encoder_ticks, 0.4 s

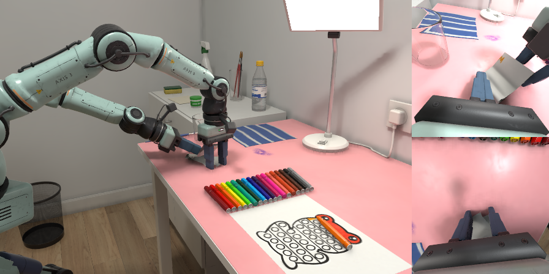R joints 40 37 2 65 -12 58 -94, 345 -550 13, 0 0 -100, -85 52 0, 37. L joints -55 91 -19 37 52 6 125, 412 -458 19, 47 -72 -51, -83 -55 0, 0. Torso joints 243. Camera -572 -891 425, 88 36 -32, 37 -93 -3
2502,2469,2073,2787,1908,2712,977,37,1428,3078,1829,2471,2637,2111,3474,0,243

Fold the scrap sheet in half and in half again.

2505,2470,2080,2788,1903,2710,947,38,1444,2925,1965,2677,2597,2027,3384,0,243
